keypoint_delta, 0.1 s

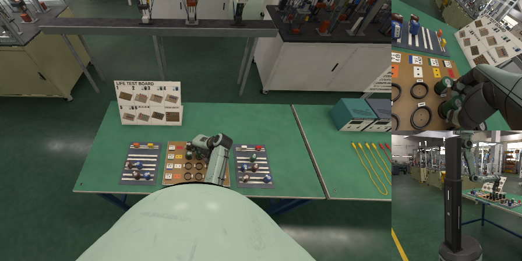R 20 898 472, 0 100 0, -72 0 69, 26, tips 19 32 148, 31 76 149, 9 78 150, -14 52 67. Base. Head 0 55. Camera 978, 0 82 57, 100 0 0

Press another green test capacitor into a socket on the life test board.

R499505500490501510510501489t502530490i498487496m499484493r500499500 B500500500
